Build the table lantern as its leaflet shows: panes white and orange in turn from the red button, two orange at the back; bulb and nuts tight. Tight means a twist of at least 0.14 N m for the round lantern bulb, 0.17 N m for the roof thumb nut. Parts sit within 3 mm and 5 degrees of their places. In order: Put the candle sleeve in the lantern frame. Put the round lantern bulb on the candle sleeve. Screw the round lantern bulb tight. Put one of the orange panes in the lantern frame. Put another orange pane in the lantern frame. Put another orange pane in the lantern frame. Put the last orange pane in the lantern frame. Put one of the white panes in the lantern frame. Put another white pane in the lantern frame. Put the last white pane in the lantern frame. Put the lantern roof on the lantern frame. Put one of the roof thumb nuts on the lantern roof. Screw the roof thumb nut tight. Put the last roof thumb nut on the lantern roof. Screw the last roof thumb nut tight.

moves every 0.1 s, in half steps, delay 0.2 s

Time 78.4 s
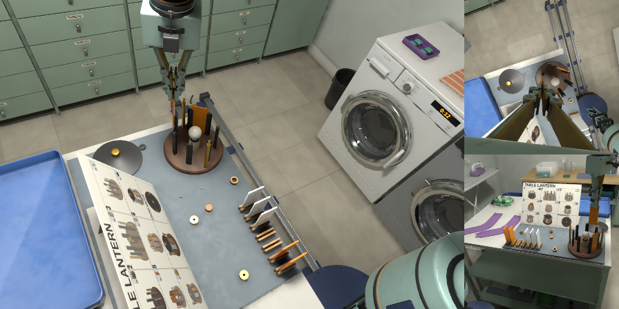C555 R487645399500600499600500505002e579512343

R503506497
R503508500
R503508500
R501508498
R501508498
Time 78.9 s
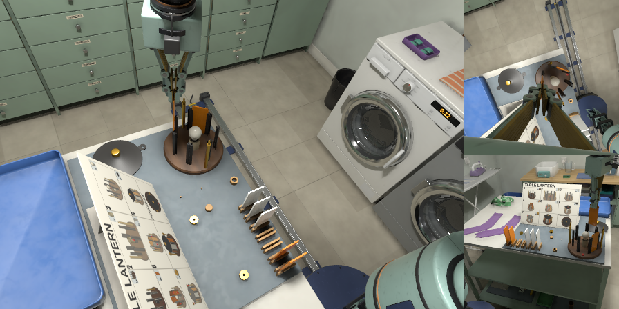C555 R487646398500600500600500506002e579511343

R502508501
R502506501
R500502500
hold
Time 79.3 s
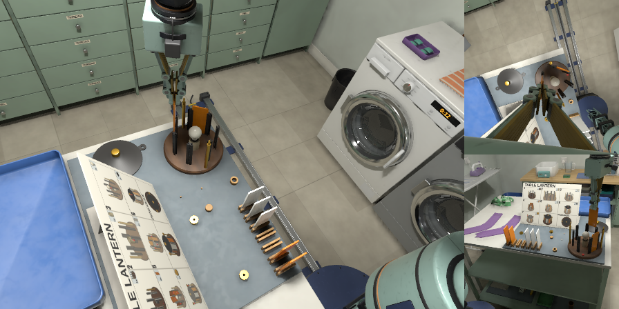C555 R487648398500600500600500506002e579512344

hold
R500518500
R500542500
R500568500
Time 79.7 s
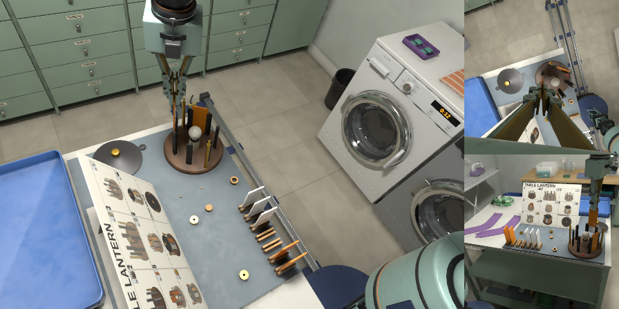C555 R487648398500600500600500506002e578512344

R501582498
R503584497
R502572494
R501548496
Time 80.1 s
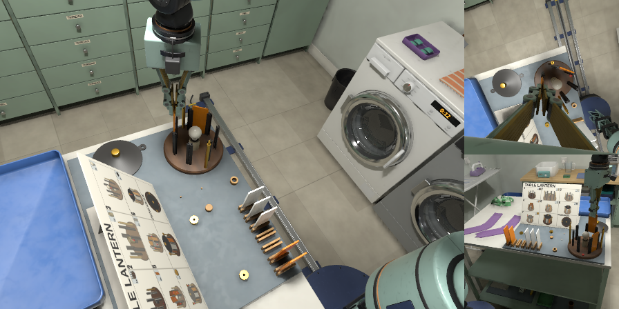C555 R487662398500600500600500506003e574517346

R501530498
hold
hold
hold
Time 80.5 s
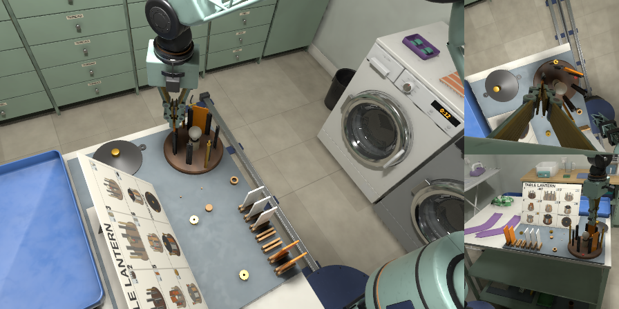C555 R487673398500600500600500506002e571522348

R500500500
hold
hold
hold
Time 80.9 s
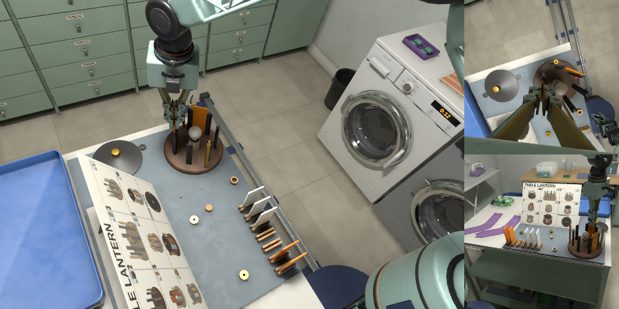C555 R487674398500600500600500506002e571522348

R501500498500500500514
R501500498500500500505
hold
hold
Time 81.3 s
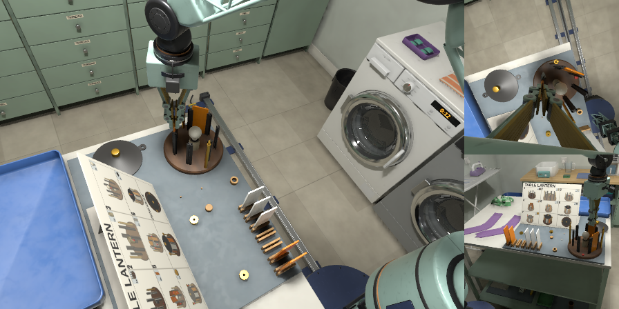C555 R487674398500600500600500506004e571522348

hold
hold
R500494500
R502478501
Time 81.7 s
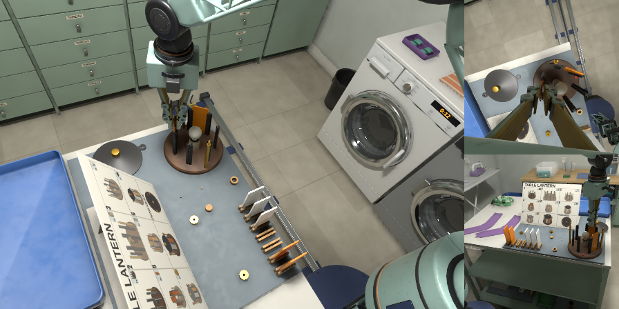C555 R487674398500600500600500506011e571522348

R509460492500502500500
R526446472500510500500
R545444449500518500507
R566458427500526500500
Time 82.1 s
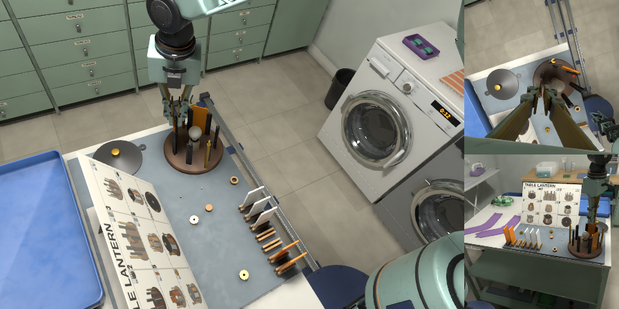C555 R489668397500600500600500504011e573519347

R577476416500532497500
R583490415498534496500
R582498417497534497500
R581502414497532497500
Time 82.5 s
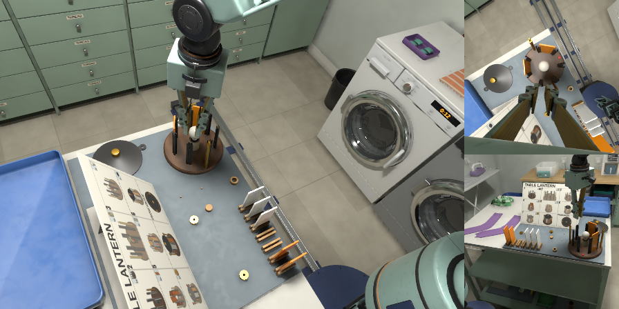C555 R503660381499600501599502483018e584503336

R582502410497532495500
R586504408497534495500
R589504408495534496500
R590502403495534496500
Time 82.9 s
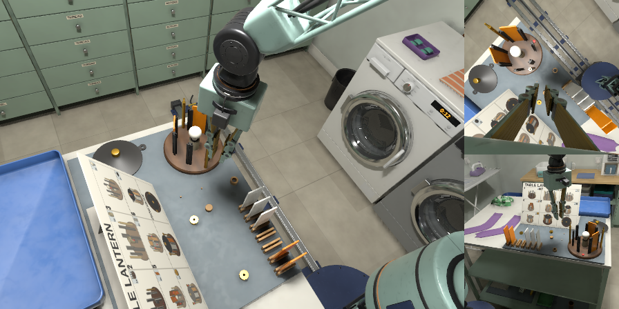C555 R521660362498600501591502459018e595491325

R587500404497532495500
R585502410497532495500
R583502415495534496500
R581504414495534496500
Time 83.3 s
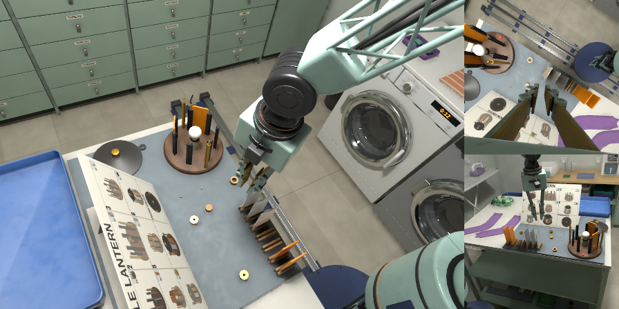C555 R541661341498600502578503437018e606482314

R580510413495532496500
R579520414495530496500
R571526426495526496500
R548534451495518496500
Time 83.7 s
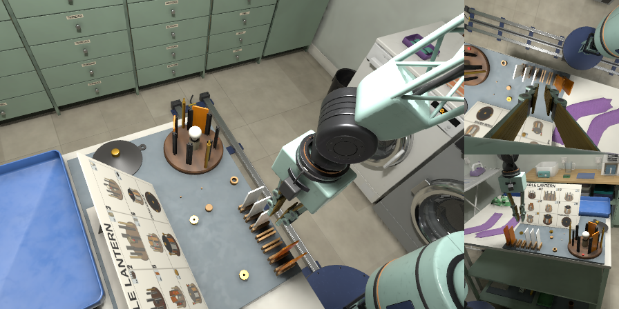C555 R559662322498600502559503419018e615475304

R524534474495510496500
R507526488
R501514496
R499506502
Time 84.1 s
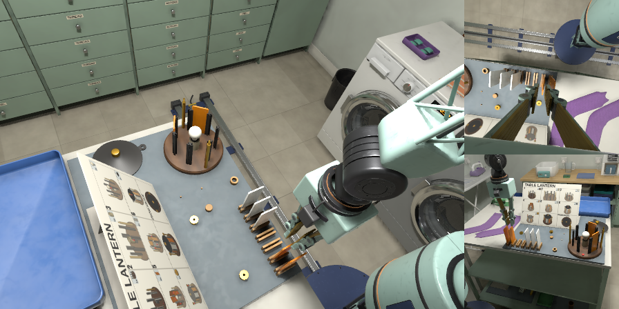C555 R568669312499600501549501413018e614475299

R499502502498502499500
hold
hold
hold
